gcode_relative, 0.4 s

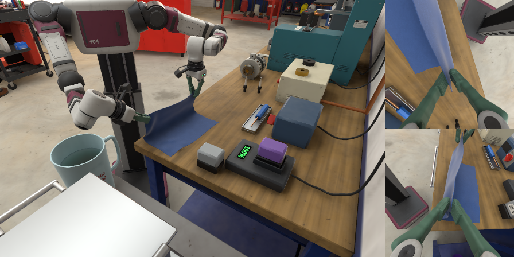R 411 123 984, -42 65 -64, 82 57 3, 1. L 255 345 988, -6 -1 -100, -81 -59 5, 2. Camera 1132 157 1453, -79 16 -59, 20 98 0

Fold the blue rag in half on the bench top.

T1 G91 G1 X22.4 Y17.2 Z-13.7 A-2.0 B-5.1 C-3.2 S0.0
T2 G91 G1 X21.8 Y17.2 Z-16.1 A-0.9 B0.5 C0.9 S0.1
